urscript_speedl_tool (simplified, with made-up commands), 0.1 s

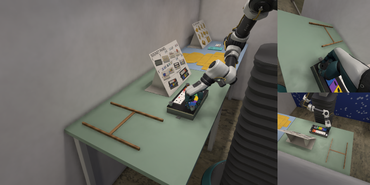R 253 524 778, -1 100 0, -100 -1 -3, 11, tips 15 27 124, 16 63 125, 6 44 68, -10 42 60, -21 40 55. Base. Camera 599, -2 48 87, 100 4 0

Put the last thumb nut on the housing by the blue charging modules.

speedl(in_tool([0.004, -0.001, 0.007, 0.00, 0.00, 0.00]), a=5)
rq_move(255)
set_thumb([0.000, 0.000, 0.000])
set_index([0.000, 0.000, 0.000])
set_middle([0.000, 0.000, 0.000])
set_ring([0.000, 0.000, 0.000])
set_little([0.000, 0.000, 0.000])
set_base([0.000, 0.000, 0.00])
